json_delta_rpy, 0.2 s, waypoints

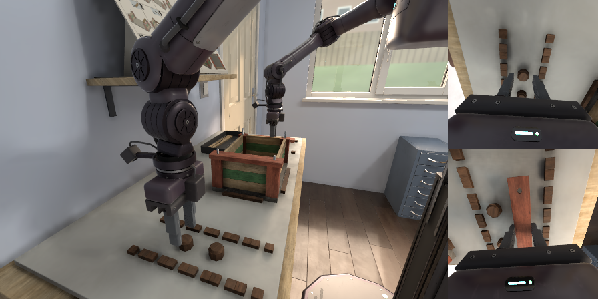R 472 -215 42, 0 0 -100, 9 -100 0, 33. L 468 458 51, 0 0 -100, 9 -100 0, 40. Camera 251 702 323, 43 -83 -34, -89 -45 -3

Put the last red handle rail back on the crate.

{"right": {"position": {"x": -0.5, "y": 8.4, "z": 27.4}, "grip": 0.00}, "left": {"position": {"x": -0.3, "y": 0.0, "z": 0.2}, "rotation": {"roll": 0.1, "pitch": -0.1, "yaw": 0.0}}}
